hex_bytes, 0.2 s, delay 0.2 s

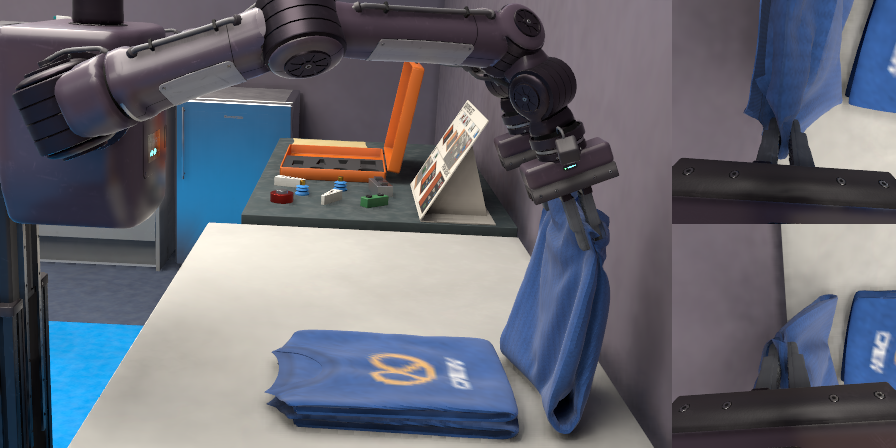R 347 305 1137, 39 92 -1, -92 39 0, 7. L 351 306 1361, 39 92 -1, -92 39 0, 10. Base. Camera 1387, 1 26 97, 100 -4 0

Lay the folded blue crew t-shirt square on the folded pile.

7F985B80B800800800F537F9857806800800800F1F800800800
